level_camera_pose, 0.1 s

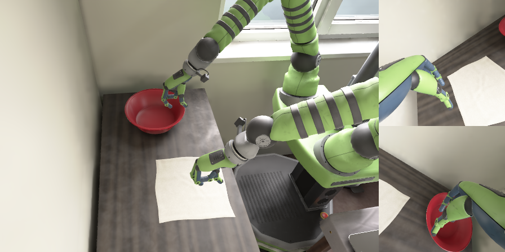R 1 711 766, 4 100 0, -99 4 -15, 29, tips 16 5 146, 15 63 144, 6 34 80. L 108 695 423, 4 100 1, 99 -4 15, 29, tips 16 -5 146, 15 -63 144, 6 -34 81. Camera 1703, 5 73 68, 100 -7 0
R500678442504600500401504485029t500500500i500500500m500500500 L527674356504600501599496515029t500500500i500500500m500500500

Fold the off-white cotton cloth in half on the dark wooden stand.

R504685433505600501401505486017t499512501i500499500m500499500 L526682355505600501599495515017t499488501i500501500m500501501
